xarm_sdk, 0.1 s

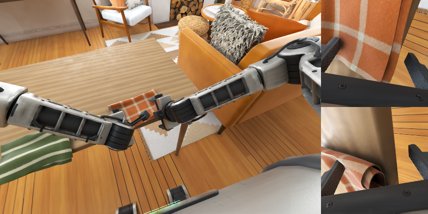R 435 -108 -19, 59 22 -78, -78 -10 -62, 106. L 416 35 -19, 62 3 -79, -78 -10 -62, 107. Base. Head -17 53. Camera 111 -22 463, 58 -18 -80, -30 -95 0
right.set_servo_cartesian([434.9, -108.0, -18.8, -141.5, 6.3, -77.8])
right.set_gripper_position(819)
left.set_servo_cartesian([415.8, 35.3, -18.6, -141.9, -2.2, -84.8])
left.set_gripper_position(825)
base.move(0.0, 0.0, 0.0)
head.move(-17.3, 52.8)

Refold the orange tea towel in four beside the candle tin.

right.set_servo_cartesian([429.6, -108.5, -19.8, -141.9, 6.6, -77.8])
right.set_gripper_position(795)
left.set_servo_cartesian([411.4, 34.6, -19.5, -142.1, -2.7, -84.8])
left.set_gripper_position(795)
head.move(-17.1, 52.6)
